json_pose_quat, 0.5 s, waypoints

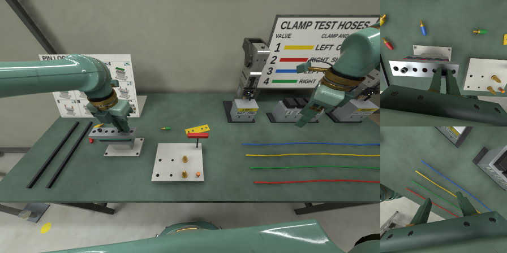R 402 -404 201, 0 -1 -100, 69 -72 0, 61. L 461 208 140, 0 0 -100, -26 -97 -1, 12. Base. Camera 149 -7 502, 63 -6 -77, -9 -100 0
{"right": {"position": [0.402, -0.404, 0.201], "rotation": [0.003, 0.928, 0.373, -0.002], "gripper": 0.061}, "left": {"position": [0.461, 0.208, 0.140], "rotation": [0.002, -0.991, 0.132, -0.001], "gripper": 0.012}, "base": [0.000, 0.000, 0.000]}

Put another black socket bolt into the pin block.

{"right": {"position": [0.401, -0.404, 0.201], "rotation": [0.002, 0.928, 0.373, -0.002]}, "left": {"rotation": [0.000, -0.744, 0.668, 0.002], "gripper": 0.000}}
